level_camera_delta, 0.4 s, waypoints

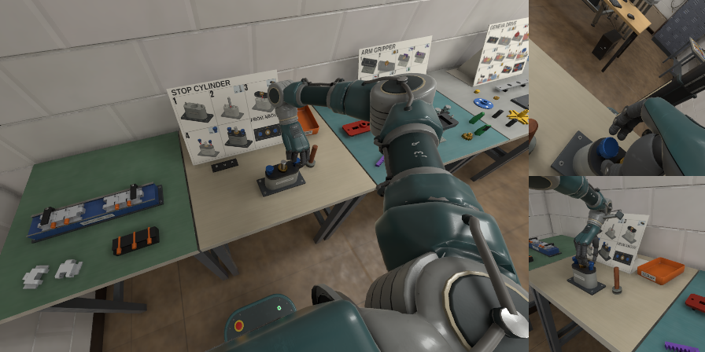R 111 543 454, -2 100 -1, 45 0 -90, 34, tips 14 22 124, 24 70 125, 6 72 126, -10 40 66, -22 39 60. Base. Head -20 55. Camera 671, 0 82 57, 100 0 0

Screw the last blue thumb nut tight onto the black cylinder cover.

R500508500501476499499t499499500i500500500m500500499r500500500l500500500 B500500500
